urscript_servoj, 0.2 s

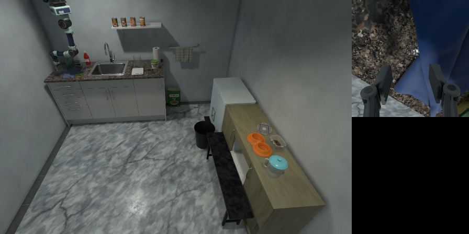R joints -39 -2 94 0 -92 38, 255 208 211, 0 0 -100, 1 -100 0, 50. Torso joints 585. Base. Camera -2721 851 1395, 54 -55 -64, -72 -70 -1
servoj([-0.6817, -0.0340, 1.6342, 0.0035, -1.6023, 0.6693])
rq_move(122)
set_torso([0.585])
set_base([0.000, 0.000, 0.0000])

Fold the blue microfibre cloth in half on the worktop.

servoj([-0.6448, 0.0731, 1.5317, 0.0031, -1.6075, 0.4667])
